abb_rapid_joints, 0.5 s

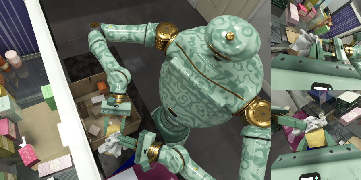R joints 84 52 -78 130 69 -61 -123, 477 -76 425, 57 57 -59, 72 -69 2, 51. L joints 71 38 -69 120 67 -40 71, 479 -29 450, 41 -86 -32, -59 -51 63, 3. Torso joints 364. Base. Camera 633 102 1171, -40 -31 -86, -74 66 11
T_ROB_R: MoveAbsJ [83.8,51.7,-78.0,130.4,69.2,-61.4,-122.5], vmax, fine, tool0;
T_ROB_R: g_MoveTo 51.0;
T_ROB_L: MoveAbsJ [70.9,38.5,-68.5,119.7,66.5,-39.6,71.4], vmax, fine, tool0;
T_ROB_L: g_MoveTo 2.6;
Set_torso [364.3];
Set_base [0.0,0.0,0.0];

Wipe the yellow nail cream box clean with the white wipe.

T_ROB_R: MoveAbsJ [78.4,50.8,-71.6,130.4,71.2,-65.3,-71.8], vmax, fine, tool0;
T_ROB_R: g_MoveTo 40.9;
T_ROB_L: MoveAbsJ [70.8,39.8,-71.7,112.2,69.7,-35.5,60.2], vmax, fine, tool0;
T_ROB_L: g_MoveTo 5.3;
Set_base [0.0,0.1,0.0];
